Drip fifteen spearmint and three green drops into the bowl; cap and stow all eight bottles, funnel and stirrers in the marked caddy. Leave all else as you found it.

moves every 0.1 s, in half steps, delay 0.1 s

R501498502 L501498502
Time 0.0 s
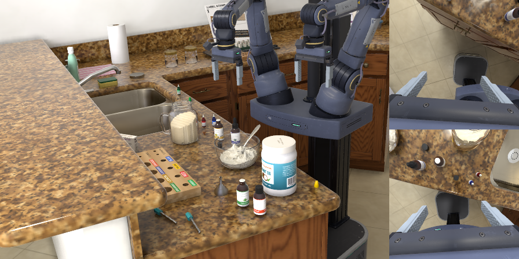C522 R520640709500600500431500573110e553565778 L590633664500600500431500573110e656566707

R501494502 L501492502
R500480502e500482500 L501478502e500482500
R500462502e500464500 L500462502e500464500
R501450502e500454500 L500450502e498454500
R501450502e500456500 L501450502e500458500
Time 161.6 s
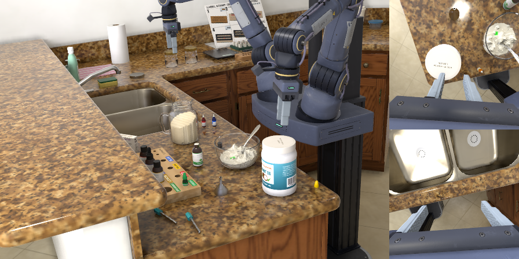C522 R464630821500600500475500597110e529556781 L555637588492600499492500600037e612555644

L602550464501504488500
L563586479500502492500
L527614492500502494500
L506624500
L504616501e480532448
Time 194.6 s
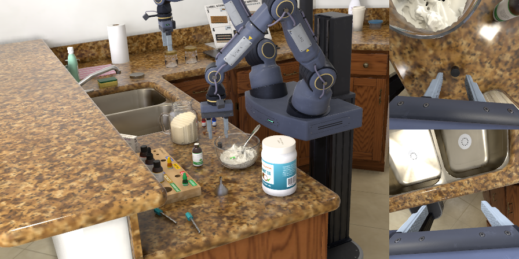C522 R457630835500600500475500597110e523556794 L507677666500600501400500495045e563563663

hold
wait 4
L500516498
L499532498
L499540498
L500536498
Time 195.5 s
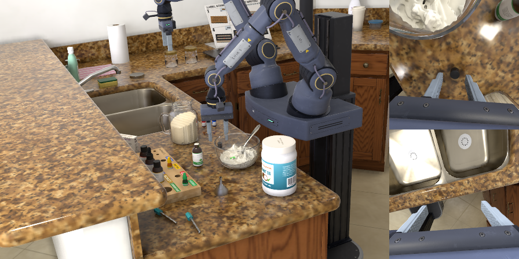C522 R458630835500600500475500597110e523556795 L507681666500600501400500495045e561565662

L502522499
hold
L502500500
hold
L502500500500500500460
L502498500500500500460
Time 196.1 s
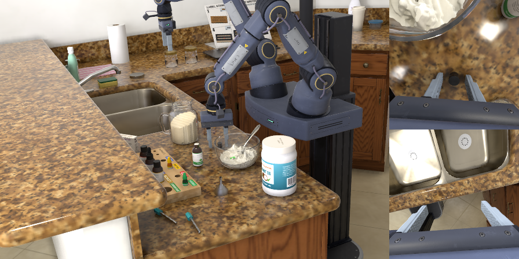C522 R458630835500600500475500597110e523556795 L507686665500600501400500495045e557567662

L502498499500500500460
hold
L502498499500498500463
hold
L502500500500500502500
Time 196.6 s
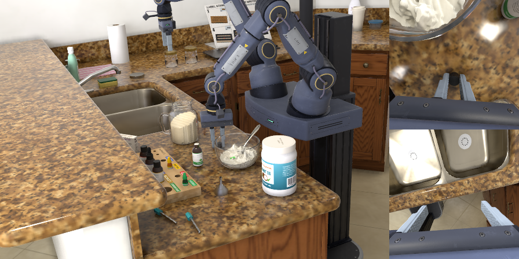C522 R457630835500600500475500597110e523556795 L507686665500600501400500494020e557567662

hold
hold
hold
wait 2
L491462479500484500500
L478426457500468500500e532484489
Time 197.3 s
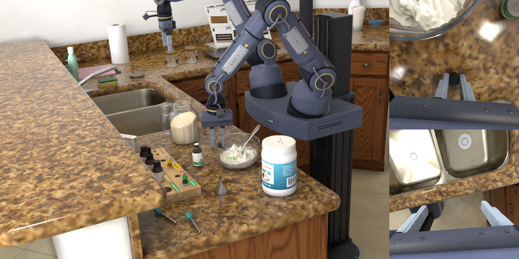C522 R457630835500600500475500597110e523556795 L507685665500600500400500494020e557567662

L468416438502450500500
L467432428502438500500
L464438421500434500500
L462440420500434500500
L465444425500436500500
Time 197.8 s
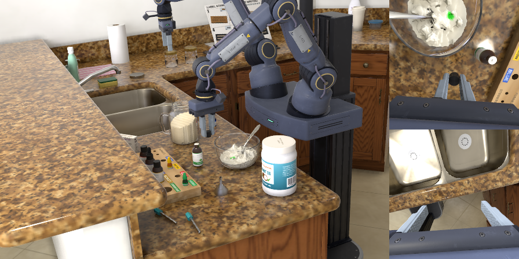C522 R457630835500600500475500597110e523556795 L497666648499600501416500446020e562565660

L466452430500442500500
L472476441500460500500
L478498455500478500500
L488504474500490500500
hold
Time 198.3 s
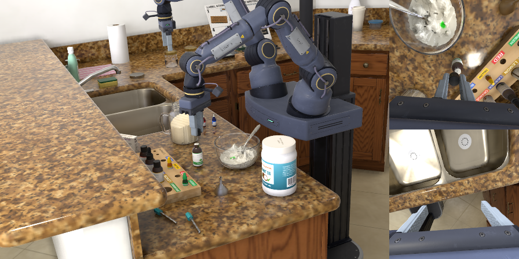C522 R457630835500600500475500597110e523556795 L489659632500600501442501419020e557569659

L502498499
hold
L502500500496500499500
L498508501487500484500
L495514503477500469500
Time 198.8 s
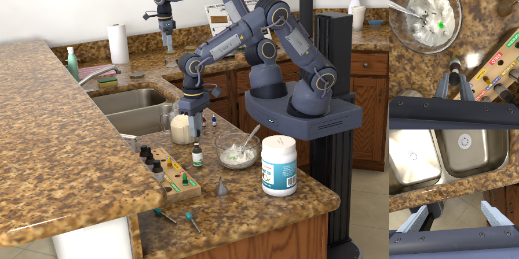C522 R458630834500600500475500597110e523556795 L489659632501600499443500418020e556570659

L491520502471502462500
L491516502472502464500
L498510501481500477500
hold
hold
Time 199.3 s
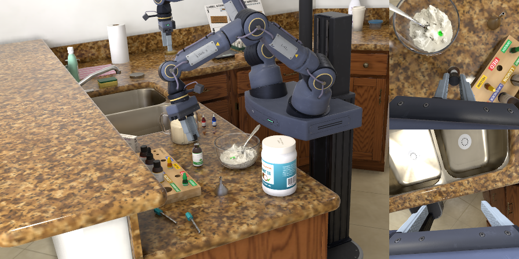C522 R457630835500600500475500597110e523556795 L487663632527594479442499419020e541579668

hold
hold
hold
L502502500
L502506499
L504510499
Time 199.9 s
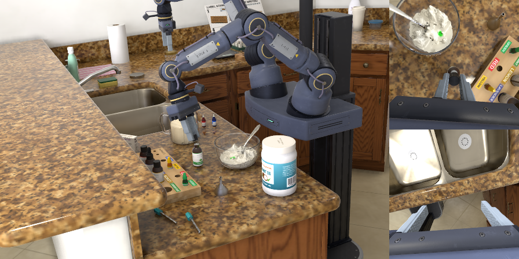C522 R458630835500600500475500597110e523556795 L487663632527594480442499419020e541579668

L504510499
L504508501
L505504497
L507502496501500502500
L508500494511500513500
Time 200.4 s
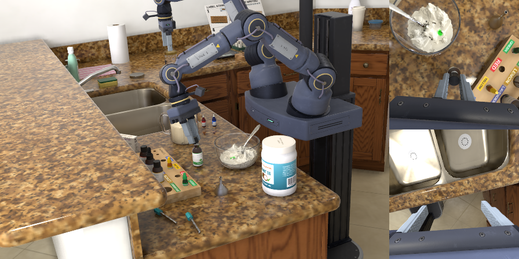C522 R457630835500600500475500597110e523556795 L488666632527594480442499419020e540580668

L505500497519500523500
L505500497524500529500
L504502499524500529500
L502502499520500526500
L500504500514500518500
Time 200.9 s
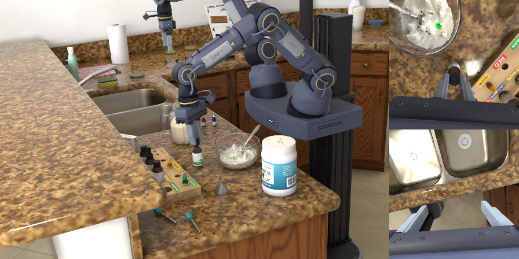C522 R458630835500600500475500597110e523556795 L488667631506600497442501418020e549574660

L500506500508500510500
L500508502
L502508500
L504508501
L504506499
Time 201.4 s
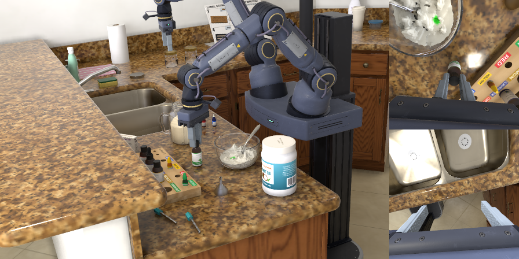C522 R457630835500600500475500597110e523556795 L488669632500600502442501419020e553573657

L502498500
hold
hold
hold
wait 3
L502502499500524500500
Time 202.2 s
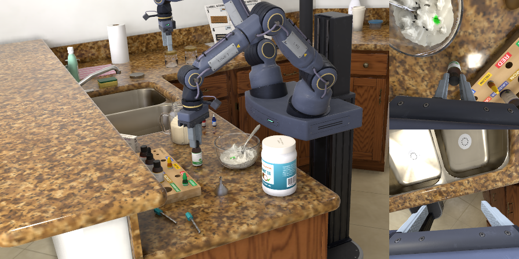C522 R458630835500600500475500597110e523556795 L488669632500600501442501419020e552574657

L502508499500560502500
L502512499500586502500
L502512499500596502500
L502512499502596500500
L502512499502596500500
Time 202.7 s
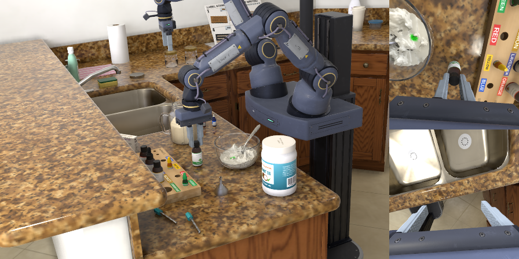C522 R458630835500600500475500597110e523556794 L488669632500600501405500467020e554574654

L502510499500596502500
L502510499500596502500
L502508499501594502500
L502508499501598502500
L502510499500596502500
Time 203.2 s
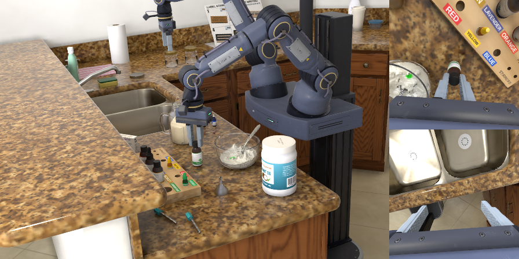C522 R458630835500600500475500597110e523556794 L488669632500600502414499550020e556576649

L502510500500596502500
L502508500501596502500
L500508500501596502500
L500510500501596502500
L502510500500596502500
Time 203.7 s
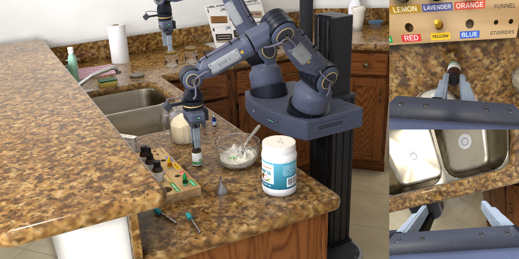C522 R458630835500600500475500597110e523556794 L488669631500600501483499598020e559579644

L502510500500596502500
L502508500501594502500
L502510500502596500500
L502510500500596502500
L502510500500596502500
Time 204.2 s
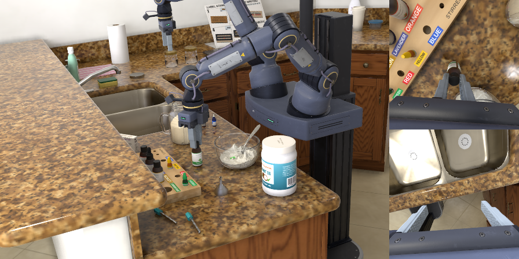C522 R458630835500600500475500597110e523556794 L488669631500600501564499577020e560582639

L502510500501596502500
L502510500502598500500
L502508500502596500500
L502510500501596502500
L502510500501596502500
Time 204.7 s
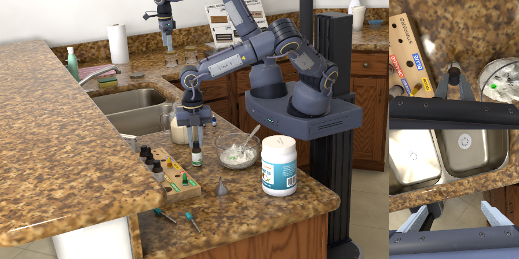C522 R458630835500600500475500597110e523556794 L488669631500600501600500502020e562585636

L502510500500584502500
L502510500500552500500
L502510500502518500500
hold
hold
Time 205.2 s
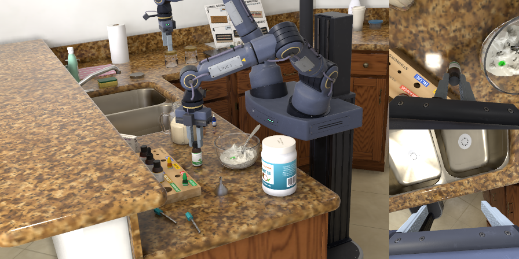C522 R458630835500600500475500597110e523556794 L488669631500600501590500455020e562587633

L502504500500500500516
L502500500
hold
L504498501
hold
hold
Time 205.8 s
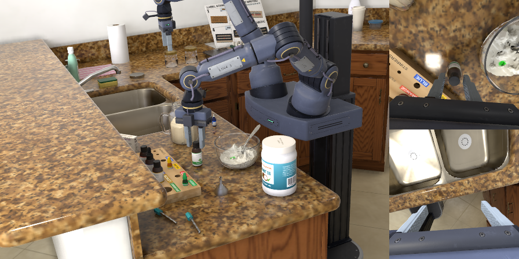C522 R457630834500600500475500597110e523556795 L488670631500600501590500455036e563587633

hold
hold
L502500500500452500500
L502500500500406500500
L502498500500384500500
L502498500500382500500
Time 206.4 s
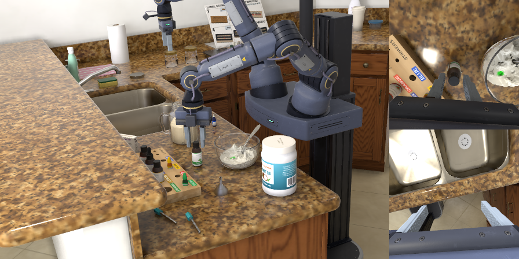C522 R458630834500600500475500597110e523556795 L488670631500600501599500486036e562585635

L502498500500380500500e494486517
L502498500500380500500
L502500500500382500500
L502500499500384500500
L502500500500382498500
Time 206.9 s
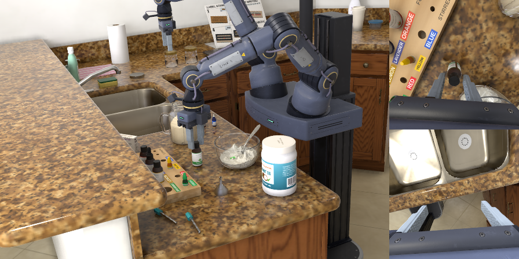C522 R458630834500600500475500597110e523556795 L488670631499600501559500581036e561581640

L502498500500384498500
L502498500500382500500
L502498499500382500500
L502498499500382500500e489492518
L502498500500384500500
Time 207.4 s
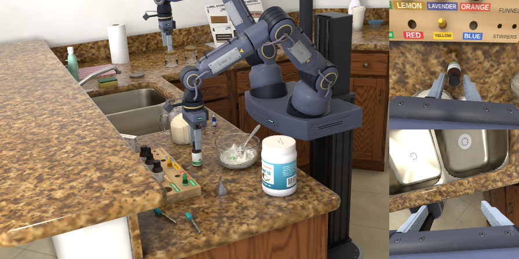C522 R458630835500600500475500597110e523556795 L488670631500600500457500590036e558577647

L502498500502382500500
L502498500502382500500
L502500500500384500500
L503500503500382498500
L504498501500384500500
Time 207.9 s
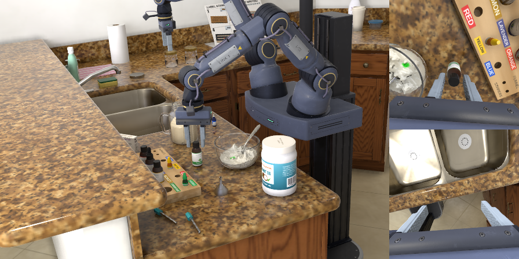C522 R458630835500600500475500597110e523556795 L488670631500600500400500506036e554574653

L502498499500384500500
L502500500500384500500
L502500500500392500500
L502500500500430500500
hold
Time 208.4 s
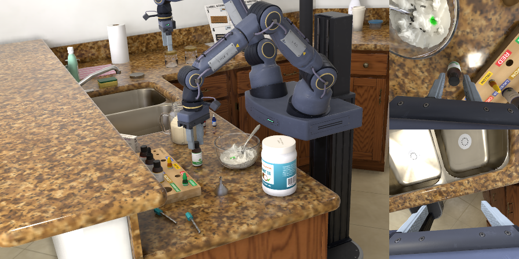C522 R457630835500600500475500597110e523556795 L488670632500600500445500416036e550573661

L504498499
hold
L502498500500500500464
hold
hold
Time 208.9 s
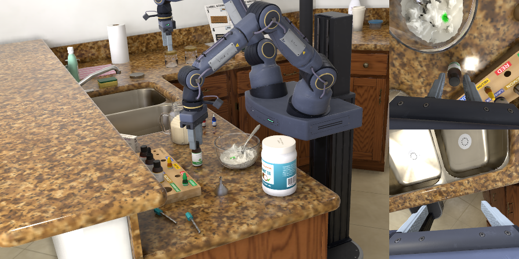C522 R458630835500600500475500597110e523556795 L488670632500600500456500410036e550573661

hold
hold
hold
hold
hold
L502502499500522500500
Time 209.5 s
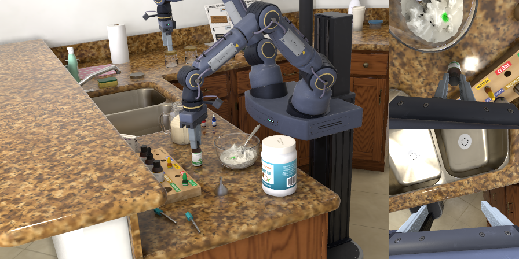C522 R458630835500600500475500597110e523556795 L488670632500600500456500410020e550573661

L502508499500560502500
L504512499500588502500
L502516499500596500500
L502518499500598500500
L502518499500598500500
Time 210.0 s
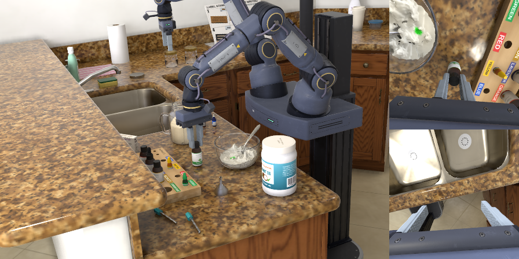C522 R458630835500600500475500597110e523556794 L488670632500600500412500453020e552574658

L502518499500600500500
L502518499500598500500
L502518499500600500500
L502516499502600500500
L502516499502598500500
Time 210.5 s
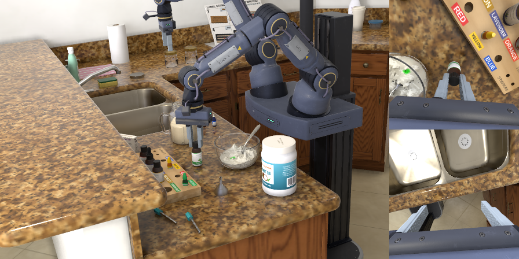C522 R458630835500600500475500597110e523556794 L488670632500600500408500539020e554575652

L502518499500600502500
L502518500500600502500
L502516500500598500500
L502516500500598500500
L502518500500600500500
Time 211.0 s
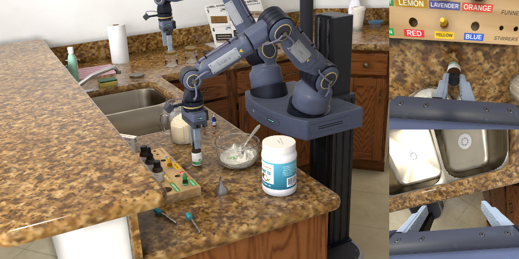C522 R458630835500600500475500597110e523556794 L488670632500600500472500596020e557577647

L502518500500600500500
L502518500500600500500
L502518500502598500500
L502518500502600500500
L504518501500600500500
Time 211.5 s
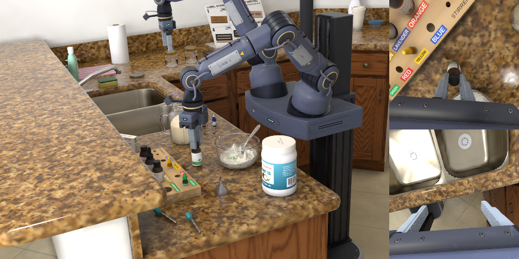C522 R458630835500600500475500597110e523556794 L488670631500600500557500582020e559580642

L506518501500598500500
L506518501500600500500
L506518500500600500500
L507518498500600500500
L507518498498600500500
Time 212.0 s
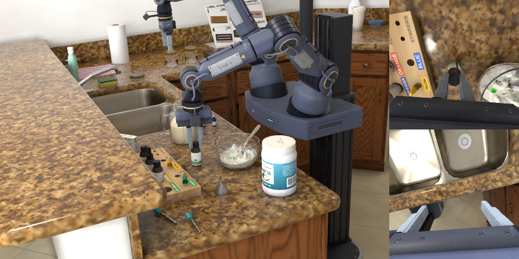C522 R458630835500600500475500597110e523556794 L487670632499600501600501508020e561583637

L505518497498590500500
L505518497500558500500
hold
hold
L505518497498502500518
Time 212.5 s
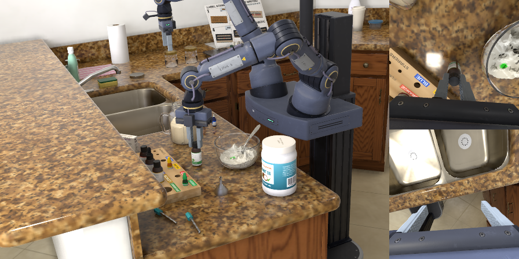C522 R458630835500600500475500597110e523556794 L488670632499600501591501458020e562586635

L505512497
L505506497
L505504497
L502500499500500500500
hold
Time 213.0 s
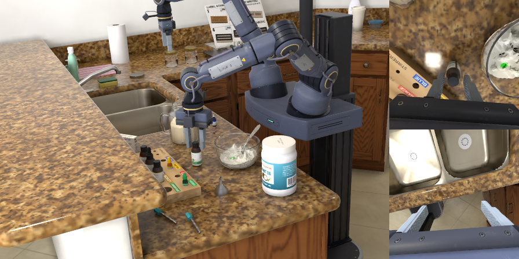C522 R457630834500600500475500597110e523556794 L488671632500600500591500458038e562586635

hold
hold
hold
L504500501520482493500
L505500503541464484500
L504500501552456482500
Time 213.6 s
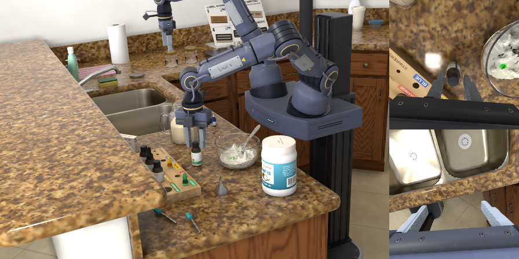C522 R458630835500600500475500597110e523556795 L488670632501600505592501462038e562587634

L501498502555454487500
L499496504555456493500
L499496504552458497500
L500496502533474498500
hold
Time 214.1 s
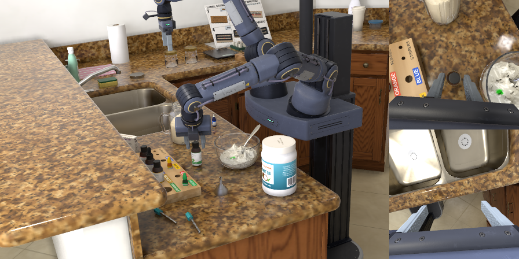C522 R458630834500600500475500597110e523556795 L488670632500585552600500501038e561602626

hold
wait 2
L502500500
hold
L501502502
hold
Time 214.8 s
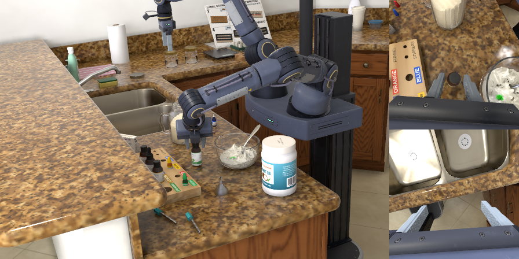C522 R458630834500600500475500597110e523556795 L487670632498582557600499505038e561604625

hold
hold
L504498501500498500462
hold
hold
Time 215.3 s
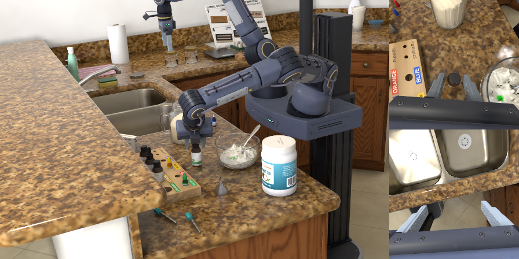C522 R458630834500600500475500597110e523556795 L487670633498582557600499506038e561604625

hold
hold
hold
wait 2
L495456497500482500500
L488410491500462502500
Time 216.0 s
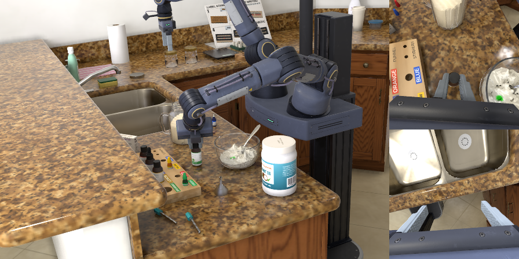C522 R458630834500600500475500597110e523556795 L488670633498582557600499506020e561604625

L484384482500442502500
L480392472500430502500
L473408450500422500500
L469428428500424500500
L461450410500424500500
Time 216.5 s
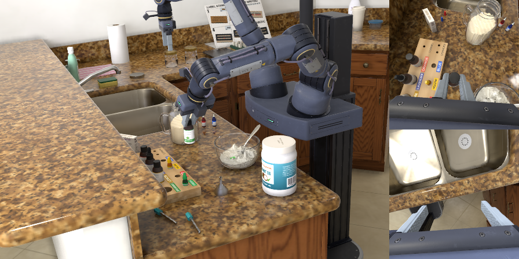C522 R458630835500600500475500597110e523556795 L482646626469583547584500555020e572587628

L455472400500426502500
L457488394500424502500
L459498393498422501500
L462512396498424500500
L465528400498424500500
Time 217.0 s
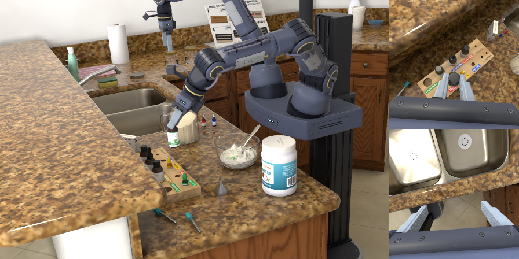C522 R458630834500600500475500597110e523556795 L471639599446583516528500596020e570585630

L472554415498424501500
L481576435498428501500e463520509
L491582461498448500500
L497572481498468500500
L501544494500484500500
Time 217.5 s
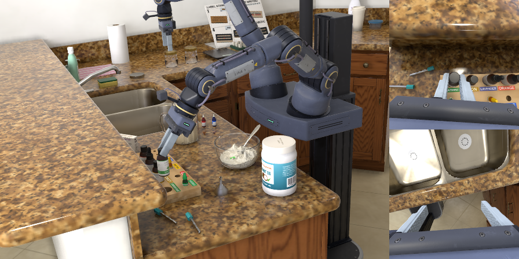C522 R458630834500600500475500597110e524556795 L464653580447583481467500594020e560590633

L502514499
hold
hold
L514510503493500519500
L525516508487502534500
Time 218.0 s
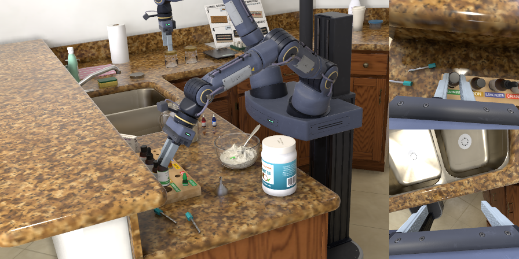C522 R458630834500600500475500597110e524556795 L464659579447582477461500592020e559592633

L527508507489500526500
L513500505495500511500
hold
L500500500
hold
